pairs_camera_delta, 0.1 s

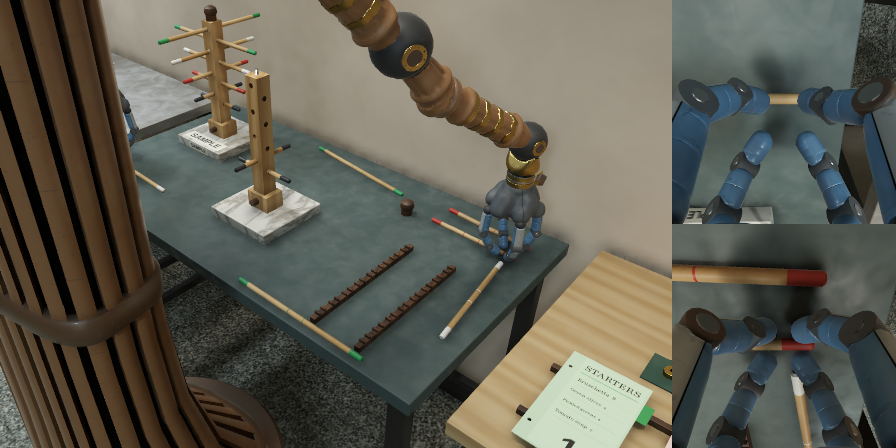R 402 58 1470, 0 82 57, 2 57 -82, 26, tips 0 -23 178, 22 0 179, 0 23 178, -23 0 179. L -648 -230 1817, 0 83 56, -100 1 -2, 40, tips 0 30 179, 30 0 179, 0 -30 179, -30 0 179. Camera 1657, 1 -83 -56

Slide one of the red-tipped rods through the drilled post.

R: position x=+0 y=+3 z=+2 grip=+1 thumb thumb_x=+0 thumb_y=+0 thumb_z=+0 index index_x=+0 index_y=+0 index_z=+0 middle middle_x=+0 middle_y=+1 middle_z=+0 ring ring_x=+0 ring_y=+0 ring_z=+0 | L: position x=+0 y=+0 z=+0 thumb thumb_x=+0 thumb_y=+0 thumb_z=+0 index index_x=+0 index_y=+0 index_z=+0 middle middle_x=+0 middle_y=-1 middle_z=+0 ring ring_x=+0 ring_y=+0 ring_z=+0
